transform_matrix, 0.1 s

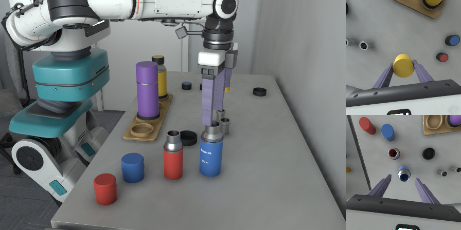R 540 -273 181, 0 0 -100, 25 97 0, 86. L 560 205 102, 1 0 -100, -51 86 0, 67. Base. Camera 552 -970 501, -15 89 -43, 99 16 0
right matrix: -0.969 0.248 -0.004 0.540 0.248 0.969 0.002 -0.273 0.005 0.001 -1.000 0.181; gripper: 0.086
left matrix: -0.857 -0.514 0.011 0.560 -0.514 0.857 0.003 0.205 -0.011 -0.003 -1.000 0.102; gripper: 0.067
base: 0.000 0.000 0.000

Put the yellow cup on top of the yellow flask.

right matrix: -0.969 0.248 -0.004 0.540 0.248 0.969 0.001 -0.273 0.004 0.001 -1.000 0.181
left matrix: -0.857 -0.515 -0.003 0.513 -0.515 0.857 0.001 0.205 0.002 0.002 -1.000 0.137; gripper: 0.057
